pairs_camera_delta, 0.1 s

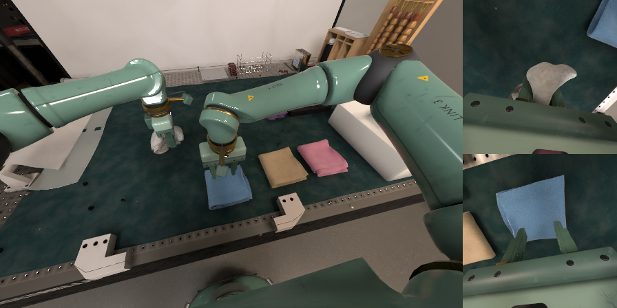R -24 57 469, -2 65 76, -97 18 -18, 48. L -201 -43 525, 0 64 76, 33 72 -61, 18. Base. Camera 1289, 0 -65 -76

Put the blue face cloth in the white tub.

R: position x=-19 y=+9 z=+2 rotation rx=+0.9 ry=+2.2 rz=-1.9 | L: position x=-12 y=-6 z=-19 rotation rx=+0.0 ry=+0.8 rz=+1.0 grip=-5 | base forward=+0 left=+0 turn_left=+0.0
